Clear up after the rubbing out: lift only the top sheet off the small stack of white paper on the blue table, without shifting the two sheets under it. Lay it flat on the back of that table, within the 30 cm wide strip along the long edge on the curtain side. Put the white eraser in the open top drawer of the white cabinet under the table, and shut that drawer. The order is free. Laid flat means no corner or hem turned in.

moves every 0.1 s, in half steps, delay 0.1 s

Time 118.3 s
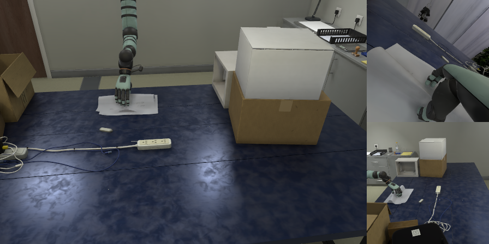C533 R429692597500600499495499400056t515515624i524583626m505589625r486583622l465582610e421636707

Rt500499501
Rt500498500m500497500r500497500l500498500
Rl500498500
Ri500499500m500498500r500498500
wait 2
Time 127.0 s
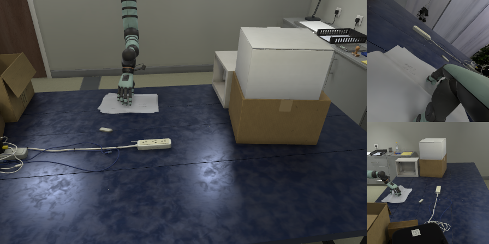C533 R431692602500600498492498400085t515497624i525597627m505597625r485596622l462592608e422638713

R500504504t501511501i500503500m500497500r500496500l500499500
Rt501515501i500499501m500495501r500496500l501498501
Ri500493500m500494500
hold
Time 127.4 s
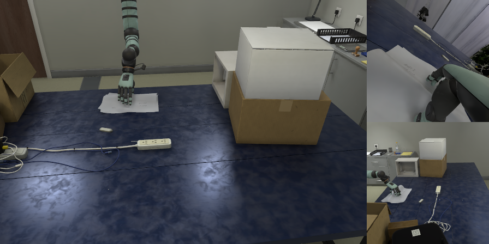C533 R432692603500600499492499400077t515502625i525596627m505593625r485592622l463589609e422639713

Ri500499499
Ri500499500m500498500r500498500l500499500
Rt500497499i500503499m500500501l500498501
Rr500498500
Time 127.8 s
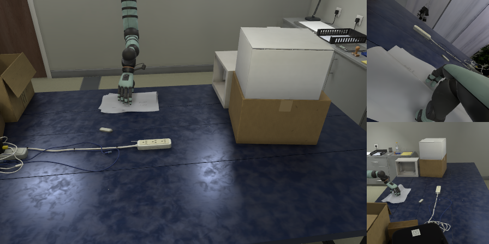C533 R432692603500600499492499400068t515508625i525593627m505590625r485589622l463589609e422639713

R499506503498500501500t500497500m500501500
R500504507498500501500t500496500i500501500m500502500r500502500l500502499
R502504511497500499500i500497500r500503500
R502504511t500497500i500496500r500504500l499503499
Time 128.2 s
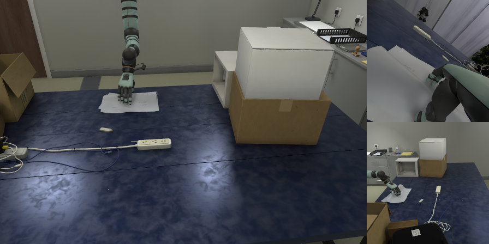C533 R432692604500600497492497400075t515504624i525595626m505592626r485590622l463589609e422639714

R501504509t501500500i500498500m500498500r500500499l500500501
R502504508t500501500i500496500r500499500
R502504511t500503500i500496500m500495500r500496500l501497501
R502504511l500498500
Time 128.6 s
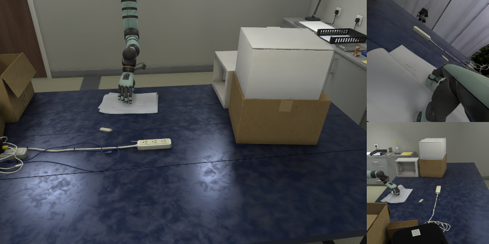C533 R432692605500600497492497400071t515504624i525591626m505591626r485590621l463588609e422640715

Rt500502500i500501500m500499500r500496500l500498500
Rt501507500i500498500m500499500r500495500l501497500
Rt501510500i500495500m500498500l500499499
Rl500501499
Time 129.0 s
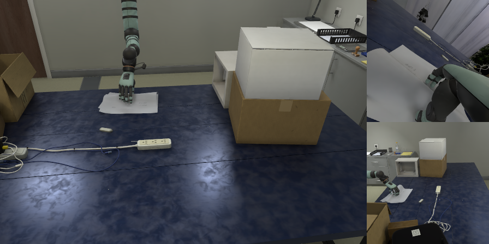C533 R432692606500600497492497400065t515508624i524589626m505588626r486585622l465581611e422640716

R499504503498500501500t501507500m500497500r500498500l500501498
Ri500498500m500497500r500496500l500500498
Rl500499498
R500506500t500502500m500497500r500496500l500499499
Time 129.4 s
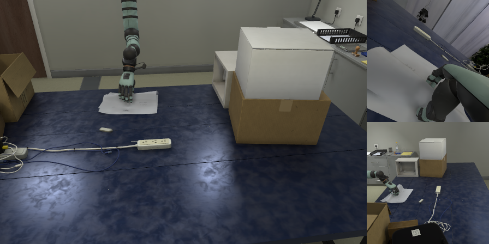C533 R432692606500600497492497400056t515513624i524584626m505585626r486581622l465580610e422640717

Rt500503500i500498500l500499500
R501506506500498500500t500508500i500496500m500497500l500499500
R500506512t501511499i500495500m500497499r500499500l500499500
R500506512500498500500t501511499i500495500m500496499r500498500l500498500
R501506509500496500500t501510499i500495499m500495499r500497500l501497500
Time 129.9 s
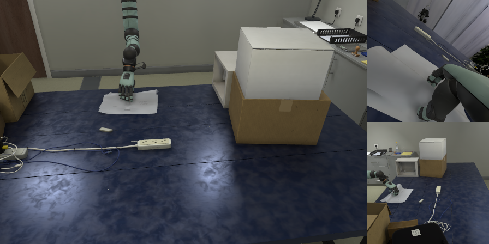C533 R432692607500600497493497400049t515517624i523580626m505582625r486578622l465579609e422640717

R501506509500496500500t500508499i500495499m500495500r500496500l501496500
R501504509500496500500t500507499i500496499m500495500r500496500l501496500
R501504509t500506499i500497500m500496500r500496500l501496500
R502504508498496501500i500497500m500496500r500496500l501497500
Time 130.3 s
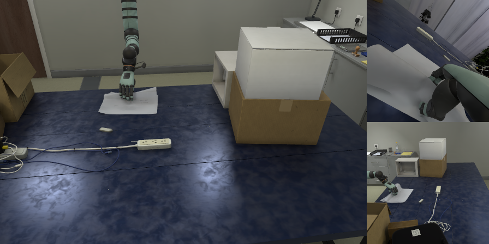C533 R432692609500600498496498400035t515526623i523574625m505577625r487574622l466575609e421641719

Ri500497500r500497500l501497500
Rt500501500i500499500r500497500
Rt500499501m500498500l501498500
Rt500498501r500498500l500498500
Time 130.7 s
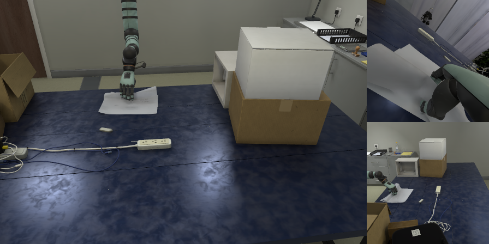C533 R432692610500600497498497400029t515529623i523571625m505574625r487570622l467571609e421641720

Rt500497501
Rr500499500l500498500
Ri500501501r500499500
Rt500501500i500499500m500499500
R499504505t500505500i500496500m500497500
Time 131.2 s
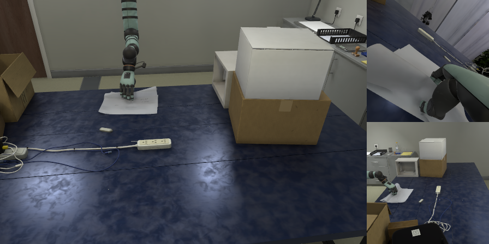C533 R432692609500600497498497400029t515528623i523572625m505572625r487568622l467568609e421641720

R500504507t501507499i500495499r500499500
R500502507t500507499i500496500m500496500l500499500
R501502506t500506498i500496499m500496499r500497500l500498500
R500502504t500505499l501497500
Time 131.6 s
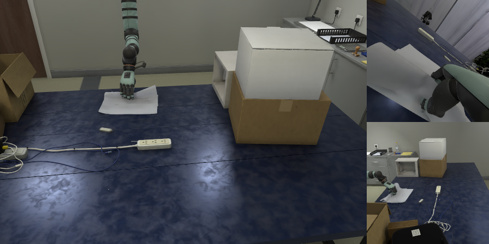C533 R432692611500600497498497400019t516534623i522567625m505569625r487567622l468568609e421641721

R500500504i500497499m500497499r500497500
R500498504i500498500m500498500
R500498504t500502500l500499500
R500500504i500498500m500498500r500499500l500498500
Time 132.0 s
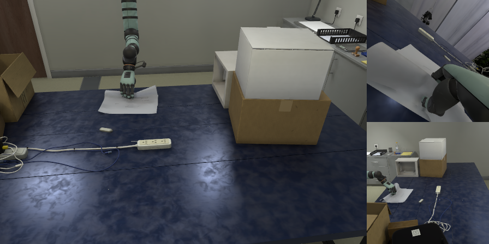C533 R432692612500600497498497400013t516537622i522564624m505566624r488564622l468565609e421642722

R500500504t500502500i500498500m500498500r500498500
R500498504t500502500i500498500m500498500l500498500
R500498504t500502499i500498500m500498500r500498500l500498500
Rt500503499i500498500m500498500r500498500
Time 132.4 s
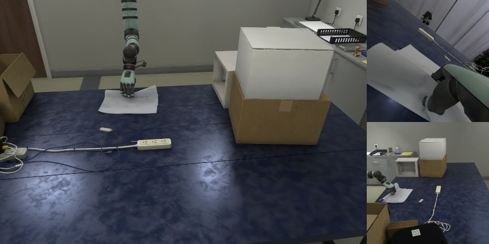C533 R432692612500600497498497400009t516539622i522563624m505564624r488562622l469563609e420642723

Ri500498500m500498500l500498500
hold
Ri500498500m500499500r500499500
Rt500502500m500499500r500499500l500499500
